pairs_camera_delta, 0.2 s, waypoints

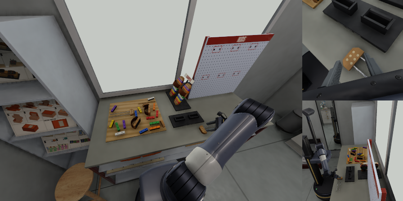R 461 215 818, -55 39 74, 41 -64 65, 55. Base. Head -12 43. Camera 781, 0 -73 -68

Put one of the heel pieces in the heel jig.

position x=+14 y=-9 z=+7 rotation rx=-1.9 ry=-21.9 rz=-23.4 | base forward=+0 left=+1 turn_left=+0.0
